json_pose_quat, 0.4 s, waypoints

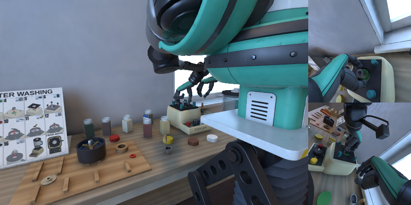R 539 -271 150, 12 24 -96, 42 87 26, 10, tips 15 35 124, 21 59 125, 4 60 125, -12 60 122, -27 62 109. L 522 -114 124, 0 0 -100, -78 -62 0, 41, tips 15 -19 124, 24 -74 125, 7 -75 125, -10 -41 66, -21 -39 60. Base. Camera -214 372 343, 90 -36 -24, -38 -92 -3
{"right": {"position": [0.539, -0.271, 0.150], "rotation": [0.031, 0.223, 0.966, 0.130], "gripper": 0.010, "thumb": [0.015, 0.035, 0.124], "index": [0.021, 0.059, 0.125], "middle": [0.004, 0.060, 0.125], "ring": [-0.012, 0.060, 0.122], "little": [-0.027, 0.062, 0.109]}, "left": {"position": [0.522, -0.114, 0.124], "rotation": [0.002, -0.900, 0.435, 0.001], "gripper": 0.041, "thumb": [0.015, -0.019, 0.124], "index": [0.024, -0.074, 0.125], "middle": [0.007, -0.075, 0.125], "ring": [-0.010, -0.041, 0.066], "little": [-0.021, -0.039, 0.060]}, "base": [0.000, 0.000, 0.000]}

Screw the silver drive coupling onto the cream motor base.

{"right": {"position": [0.540, -0.271, 0.150], "gripper": 0.011, "middle": [0.004, 0.059, 0.125], "little": [-0.027, 0.061, 0.109]}, "left": {"position": [0.522, -0.113, 0.124], "rotation": [0.003, -0.900, 0.436, 0.001], "gripper": 0.029, "thumb": [0.015, -0.025, 0.124], "index": [0.024, -0.068, 0.125], "middle": [0.007, -0.069, 0.125], "ring": [-0.010, -0.041, 0.065]}}
